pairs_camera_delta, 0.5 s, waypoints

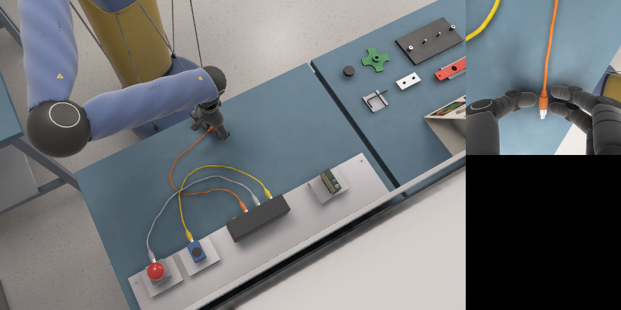R -78 -95 1385, -1 34 94, -74 -63 22, 22, tips 0 -23 158, 15 22 160, -15 22 160. Camera 1274, 1 -34 -94

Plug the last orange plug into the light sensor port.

position x=+0 y=+0 z=+2 rotation rx=+0.0 ry=+0.1 rz=+0.0 grip=-14 thumb thumb_x=+0 thumb_y=+6 thumb_z=+0 index index_x=+0 index_y=-9 index_z=+0 middle middle_x=+0 middle_y=-9 middle_z=+0
